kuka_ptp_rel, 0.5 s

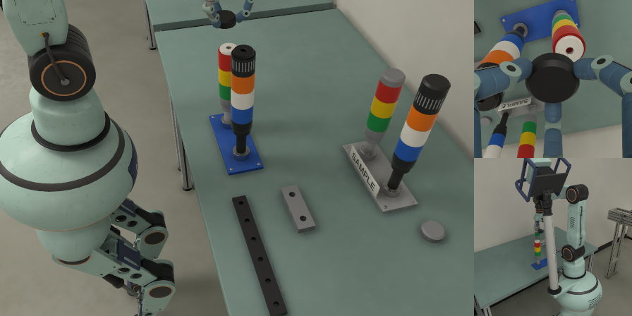R joints -7 -12 116 0 68 -38, 316 41 343, 0 1 -100, 70 71 1, 42, tips 0 -29 145, 24 15 145, -26 15 146. Torso joints 282. Base. Camera 133 -787 804, 17 66 -73, 97 -24 1

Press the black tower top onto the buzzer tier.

PTP_REL {A1 16.00, A2 1.54, A3 -3.53, A4 2.25, A5 2.03, A6 -16.62}
GRIP(27.3)
